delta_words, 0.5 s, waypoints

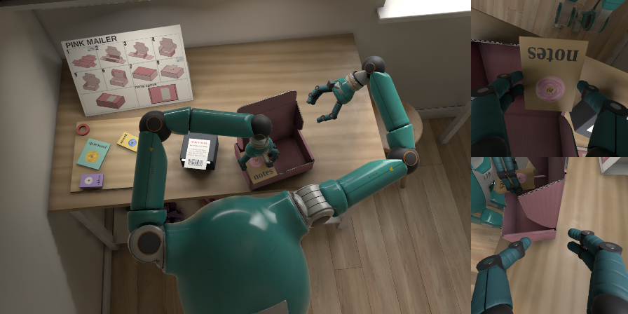R 240 1314 812, -67 72 -19, -28 0 96, 58, tips 0 -38 145, 12 37 147, -12 37 147. L 40 1373 646, 0 100 -1, -92 0 -39, 85, tips 0 53 145, 12 -49 147, -12 -49 147. Base. Camera 2286, -2 90 44, 100 3 0

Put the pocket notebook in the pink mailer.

R right 0 tipaway 0t500500500i500500500m500501501 L right 57 down 62 away 55 cw 2 close 15t500491500i500507500m500506500 B500500500
